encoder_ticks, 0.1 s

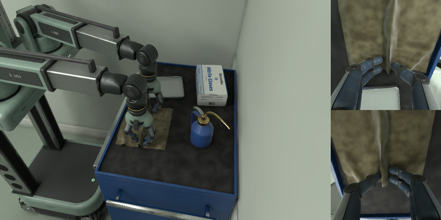R joints 6 92 152 0 -91 -9, 621 -232 17, 1 0 -100, 100 5 1, 16, tips 0 -17 145, 12 16 147, -12 15 146. L joints -22 92 185 0 -91 25, 615 -56 17, 1 0 -100, -100 -5 -1, 18, tips 0 19 145, 12 -15 147, -12 -16 146. Torso joints 692. Camera 821 -793 733, -14 71 -69, 98 19 0
2119,3095,152,2049,1009,1945,16,0,-17,145,12,16,147,-12,15,146,1800,3094,185,2046,1011,2327,18,0,19,145,12,-15,147,-12,-16,146,692

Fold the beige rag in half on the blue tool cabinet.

2119,3095,152,2049,1009,1945,8,0,-13,145,12,11,147,-12,10,146,1799,3091,185,2046,1014,2327,10,0,15,145,12,-10,147,-12,-12,146,691
